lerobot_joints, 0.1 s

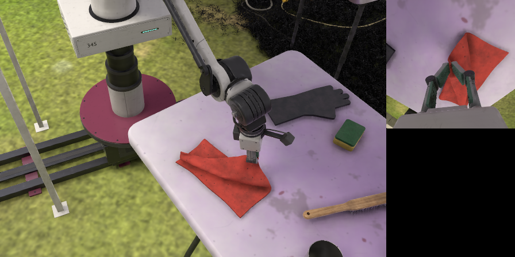R joints -8 58 116 11 91 -45, 859 165 829, -4 19 -98, 79 -59 -15, 5. Torso joints 241. Base. Camera 1437 -271 1788, -59 25 -77, 39 92 1
{"j1.pos": -7.9, "j2.pos": 57.6, "j3.pos": 116.2, "j4.pos": 11.3, "j5.pos": 91.0, "j6.pos": -44.5, "grip.pos": 4, "t1.pos": 240.7, "forward.pos": 0.0, "left.pos": 0.0, "turn_left.pos": 0.0}

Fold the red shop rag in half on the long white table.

{"j1.pos": -5.0, "j2.pos": 58.9, "j3.pos": 113.9, "j4.pos": 16.3, "j5.pos": 90.7, "j6.pos": -37.6, "grip.pos": 0, "t1.pos": 240.7, "forward.pos": 0.0, "left.pos": 0.0, "turn_left.pos": 0.0}
